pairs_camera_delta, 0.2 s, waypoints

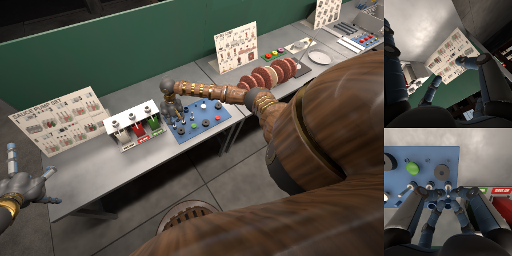R -115 -55 1037, 0 52 86, -97 -21 13, 25, tips 0 -22 179, 22 0 179, 0 22 179, -23 0 179. L -642 191 689, -38 -22 90, -86 43 -26, 57, tips 0 39 179, 146 0 158, 0 -38 179, -145 0 158. Base. Camera 1773, 0 -52 -86

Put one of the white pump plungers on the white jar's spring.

R: position x=+0 y=+10 z=+16 rotation rx=+0.1 ry=-0.2 rz=+0.2 grip=-18 thumb thumb_x=+0 thumb_y=+10 thumb_z=+0 index index_x=-9 index_y=+0 index_z=+0 middle middle_x=+0 middle_y=-9 middle_z=+0 ring ring_x=+10 ring_y=+0 ring_z=+0 | L: position x=+0 y=+0 z=+0 rotation rx=+0.1 ry=-0.2 rz=+0.1 grip=+1 thumb thumb_x=+0 thumb_y=+0 thumb_z=+0 index index_x=+0 index_y=+0 index_z=+0 middle middle_x=+0 middle_y=+0 middle_z=+0 ring ring_x=-1 ring_y=+0 ring_z=+0 | base forward=+0 left=+0 turn_left=+0.0
